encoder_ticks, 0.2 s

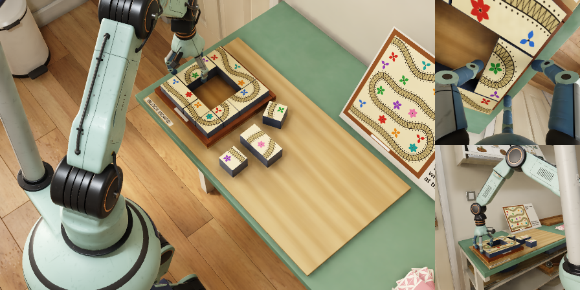R joints -33 39 93 -8 41 -51, 441 292 56, 1 -1 -100, 1 100 -1, 92, tips 0 -54 147, 47 27 146, -47 27 146. Torso joints 265. Base. Camera -105 -651 1345, 28 45 -85, 78 -62 -7
1677,2491,3105,1953,2517,1466,92,0,-54,147,47,27,146,-47,27,146,265,0,0,2048

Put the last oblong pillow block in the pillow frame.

1677,2488,3106,1954,2519,1466,92,0,-55,146,47,27,146,-47,28,146,265,0,0,2048
